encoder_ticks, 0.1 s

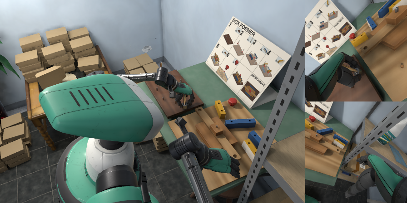R joints 115 52 -67 142 82 -103 85, 381 -105 1005, 0 0 -100, 100 0 0, 96, tips 15 -12 123, 21 106 124, 4 106 125, -13 107 122, -28 104 102. L joints -25 64 42 139 57 -75 34, 420 346 845, -2 0 -100, -100 -6 2, 16, tips 15 -32 124, 23 -62 124, 7 -64 124, -10 -41 58, -22 -40 52. Torso joints 154. Base. Camera 165 -477 1743, 9 70 -71, 98 -20 -8
3360,2645,1281,3660,2976,876,3017,96,15,-12,123,21,106,124,4,106,125,-13,107,122,-28,104,102,1767,2781,2527,3632,2696,1196,2434,16,15,-32,124,23,-62,124,7,-64,124,-10,-41,58,-22,-40,52,154,0,0,2048

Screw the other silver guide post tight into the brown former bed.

3356,2647,1277,3660,2971,879,3015,96,15,-12,123,21,106,124,4,106,125,-13,107,122,-28,104,102,1767,2777,2554,3528,2955,1269,1984,1,18,-58,112,21,-52,120,6,-50,118,-10,-41,57,-21,-41,52,156,0,0,2048
